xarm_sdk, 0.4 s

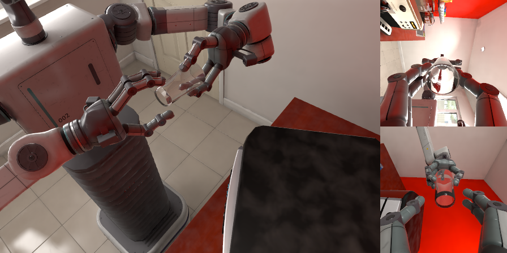R 457 26 1497, 37 93 4, -10 0 100, 74, tips 0 -46 145, 12 45 147, -12 45 147. L 463 98 1503, 1 -100 0, 0 0 100, 41, tips 0 28 145, 12 -30 146, -12 -29 147. Camera 763 -191 1868, -46 42 -78, 75 65 -9
right.set_servo_cartesian([457.2, 26.0, 1497.3, 87.9, 5.3, 158.0])
right.set_gripper_position(500)
right.move_thumb(0.0, -46.1, 145.3)
right.move_index(11.5, 45.0, 146.7)
right.move_middle(-11.5, 45.3, 146.8)
left.set_servo_cartesian([462.9, 97.8, 1502.8, 89.8, 0.0, 0.4])
left.set_gripper_position(274)
left.move_thumb(0.0, 28.2, 144.9)
left.move_index(11.5, -30.0, 146.3)
left.move_middle(-11.5, -29.1, 146.6)

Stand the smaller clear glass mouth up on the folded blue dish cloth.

right.set_servo_cartesian([436.9, -36.8, 1498.0, 87.9, 5.4, 158.0])
right.set_gripper_position(504)
right.move_thumb(0.0, -45.6, 145.2)
right.move_middle(-11.5, 45.9, 146.7)
left.set_servo_cartesian([461.2, 182.4, 1496.5, 93.8, 0.1, 0.0])
left.set_gripper_position(176)
left.move_thumb(0.0, 7.3, 137.9)
left.move_index(11.5, -13.9, 142.7)
left.move_middle(-11.5, -9.5, 141.6)
